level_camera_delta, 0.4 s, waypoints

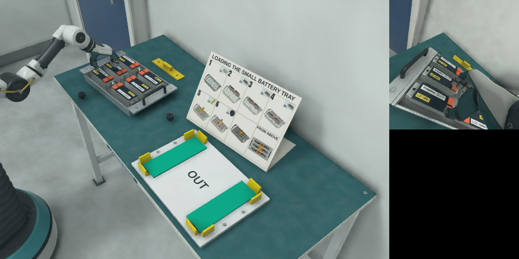R -413 990 1434, -1 100 -1, 78 1 63, 58, tips 15 11 124, 21 83 126, 4 83 125, -13 83 122, -28 85 109. Base. Camera 1104, -1 70 72, 100 1 0

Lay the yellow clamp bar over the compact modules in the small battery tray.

R500500500500500500501t500500500i500500500m500500500r500501500l500500500 B530458517
